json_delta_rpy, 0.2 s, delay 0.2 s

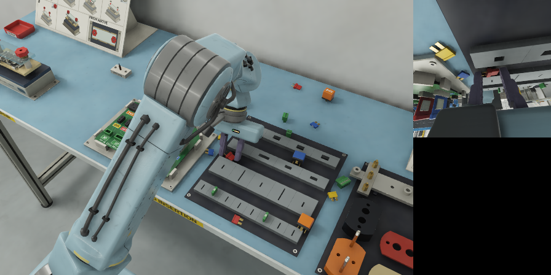R 503 -29 18, -39 -4 -92, 10 -100 0, 29. Camera 12 -327 703, 55 39 -74, 53 -84 -5

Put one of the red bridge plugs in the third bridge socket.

{"arm": {"position": {"x": 13.4, "y": 24.7, "z": 12.9}, "rotation": {"roll": 0.3, "pitch": 0.0, "yaw": 2.6}, "grip": 0.00}}
